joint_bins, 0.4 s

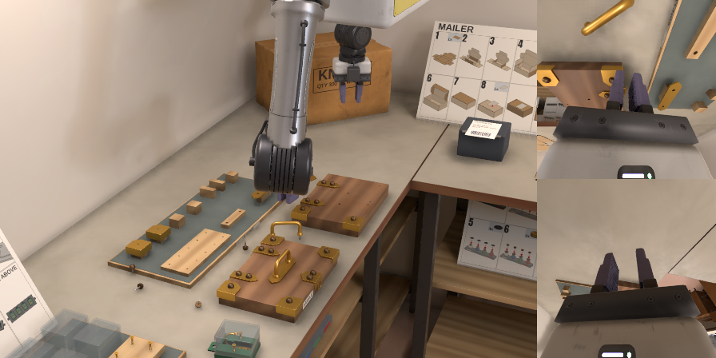R joints 29 80 -93 122 36 -48 -55, 197 -400 948, 0 0 -100, -86 -50 0, 30. L joints -7 25 -64 112 4 -87 -31, 149 71 874, 0 0 -100, 99 -12 0, 12. Torso joints 587. Base. Camera -540 1464 1648, 42 -80 -43, -89 -46 -1

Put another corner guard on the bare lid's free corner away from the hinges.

128 128 128 128 128 128 128 81 168 163 118 127 175 148 41 141 128 128 128 128
